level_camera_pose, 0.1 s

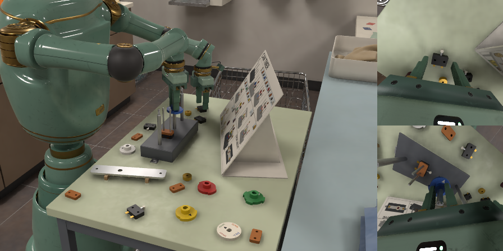R -45 534 1239, 0 100 0, -37 0 93, 23. L 56 630 1480, 0 100 0, 35 0 -94, 57. Base. Camera 662, 0 44 90, 100 0 0
R489634560500600500463500593023 L514658620500600500535500406057 B500500500

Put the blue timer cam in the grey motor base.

R489635560500600500463500593012
